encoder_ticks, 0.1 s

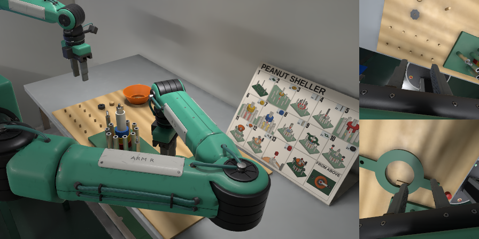R joints 84 59 -87 123 -94 90 -46, 475 -259 104, 0 -1 -100, -94 -35 0, 42. L joints 119 46 -114 115 107 -80 63, 515 210 201, 0 0 -100, 0 -100 0, 44. Torso joints 628. Camera -71 -777 723, 63 55 -54, 66 -75 1
3009,2717,1053,3449,980,3072,1519,42,3402,2575,747,3356,3263,1143,2761,44,628

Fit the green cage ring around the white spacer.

2975,2719,1038,3442,942,3043,1512,42,3402,2575,747,3356,3263,1143,2761,44,628
